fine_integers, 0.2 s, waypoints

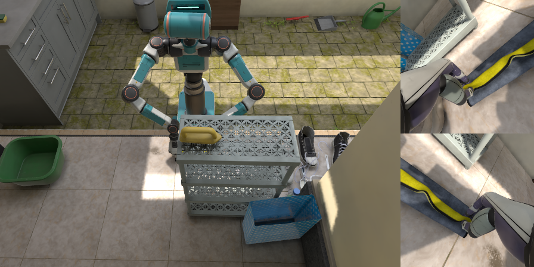R 544 -89 37, -22 0 -98, 98 1 -22, 0, tips 16 43 120, 21 58 122, 4 56 122, -12 53 119, -27 55 107. L 542 136 37, -22 0 -97, -97 -1 22, 0, tips 16 -41 120, 20 -57 122, 4 -56 122, -12 -52 119, -28 -54 107. Camera 1452 116 1580, -57 -3 -82, -2 100 -3
54419,-8870,3656,-20943,-21162,2370,0,1562,4289,11960,2094,5844,12184,412,5643,12198,-1233,5294,11918,-2716,5537,10722,54220,13642,3722,21136,-20890,-2350,17,1589,-4131,11959,2042,-5723,12159,371,-5574,12167,-1247,-5238,11946,-2787,-5410,10706

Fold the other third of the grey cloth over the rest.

54654,-8898,3297,-20999,-21212,2268,0,1695,5319,11423,2037,4901,11888,429,5408,12013,-1235,5289,11919,-2722,5570,10757,54371,13721,3262,21269,-20973,-2197,0,1711,-5127,11522,2009,-4833,11857,398,-5277,12042,-1249,-5234,11947,-2765,-5529,10767
